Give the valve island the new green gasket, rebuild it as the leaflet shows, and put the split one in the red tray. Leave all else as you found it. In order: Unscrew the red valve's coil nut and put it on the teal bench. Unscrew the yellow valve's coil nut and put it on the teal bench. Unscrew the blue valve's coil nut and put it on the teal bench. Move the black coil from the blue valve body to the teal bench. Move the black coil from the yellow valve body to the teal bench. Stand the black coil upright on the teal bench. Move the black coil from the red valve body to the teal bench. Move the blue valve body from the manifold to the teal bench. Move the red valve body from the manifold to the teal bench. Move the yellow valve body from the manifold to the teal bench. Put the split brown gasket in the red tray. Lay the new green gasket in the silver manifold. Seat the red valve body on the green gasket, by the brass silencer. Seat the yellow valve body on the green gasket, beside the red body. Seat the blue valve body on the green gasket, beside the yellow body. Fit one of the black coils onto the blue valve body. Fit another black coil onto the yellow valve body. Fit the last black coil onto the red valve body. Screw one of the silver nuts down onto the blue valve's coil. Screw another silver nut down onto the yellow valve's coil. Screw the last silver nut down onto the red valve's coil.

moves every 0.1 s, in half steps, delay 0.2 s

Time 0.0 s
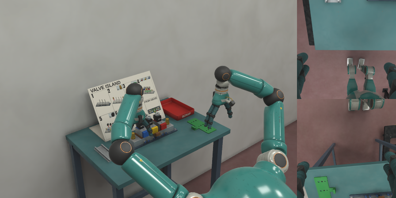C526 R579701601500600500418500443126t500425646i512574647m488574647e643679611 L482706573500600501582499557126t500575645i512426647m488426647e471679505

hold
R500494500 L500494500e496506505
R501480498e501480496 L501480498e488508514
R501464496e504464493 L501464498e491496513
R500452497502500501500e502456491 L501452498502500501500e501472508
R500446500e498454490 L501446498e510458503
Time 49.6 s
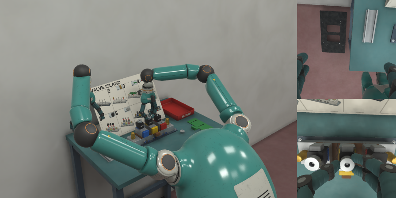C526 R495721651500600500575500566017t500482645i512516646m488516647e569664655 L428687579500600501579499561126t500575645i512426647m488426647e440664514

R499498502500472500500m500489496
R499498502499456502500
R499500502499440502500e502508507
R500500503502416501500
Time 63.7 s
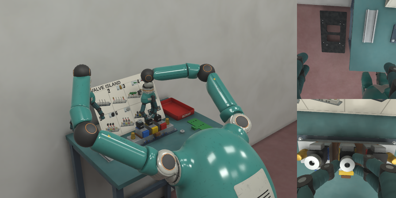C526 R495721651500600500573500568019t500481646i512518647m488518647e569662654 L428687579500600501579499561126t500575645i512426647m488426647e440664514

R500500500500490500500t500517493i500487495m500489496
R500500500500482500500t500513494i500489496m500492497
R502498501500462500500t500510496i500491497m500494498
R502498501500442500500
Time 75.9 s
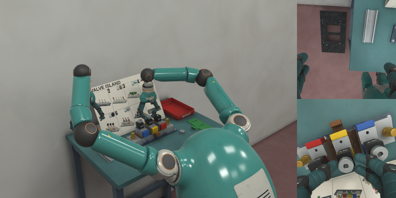C526 R495721651500600500401500484028t500477645i512522647m488522646e568671659 L428687579500600501579499561126t500575645i512426647m488426647e440664514

R500500500500612500500
R501500498500610500500e503480490
R501500498500610500500
R500500500500612500500e503478487
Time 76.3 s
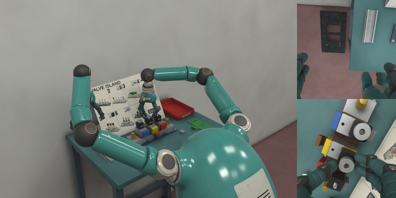C526 R495721651500600500422500562028t500477645i512522647m488522646e569668658 L428687579500600501579499561126t500575645i512426647m488426647e440664514

R500500500498612499500
R500500500500610500500
R500500500500610500500
R500500500500612500500
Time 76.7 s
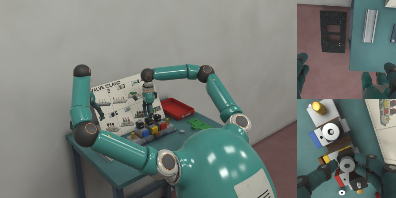C526 R495721651500600500493500600028t500477645i512522647m488522646e569664655 L428687579500600501579499561126t500575645i512426647m488426647e440664514

R500500500500612500500e500496497
R500500500500604500500
R502500501500564500500
R500498500500522500500
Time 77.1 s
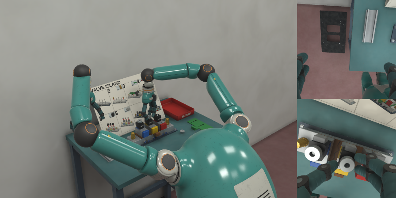C526 R495721651500600500561500579028t500477645i512522647m488522646e569662654 L428687579500600501579499561126t500575645i512426647m488426647e440664514

hold
hold
R500502500500498500500t500504500i500495500m500496500
R500500500500496500500t500505500m500495500
R500500500500496500500i500495500
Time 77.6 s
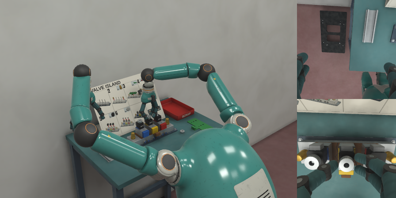C526 R495721651500600500575500566028t500477645i512522647m488522646e569662654 L428687579500600501579499561126t500575645i512426647m488426647e440664514

R500500500500496500500t500499500i500495500m500495500
R500500500500494500500t500504499i500497499m500498500
R500500500500494500500t500510496i500493497m500495498
R500500500500490500500t500515494i500491496m500492496
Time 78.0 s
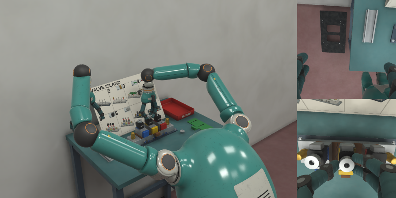C526 R495721651500600500573500569020t500479646i512517647m488516647e569662654 L428687579500600501579499561126t500575645i512426647m488426647e440664514

R500500500500482500500i500491496
R502498501500462500500t500512496i500491497m500494498
R502498501500442500500t500511496
R500498500500418500500i500492497e499512507
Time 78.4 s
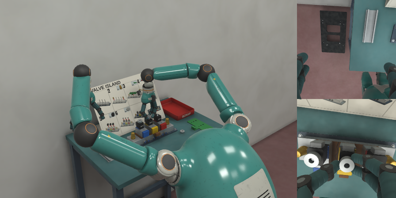C526 R495721651500600500567500574017t500482645i512516646m488515645e569663655 L428687579500600501579499561126t500575645i512426647m488426647e440664514

R500498500500398500500t500511496
R500498500500390500500
R500498500499390502500t500512496i500491497m500493498e501516511
R500498500499388502500t500513495i500489496m500492497
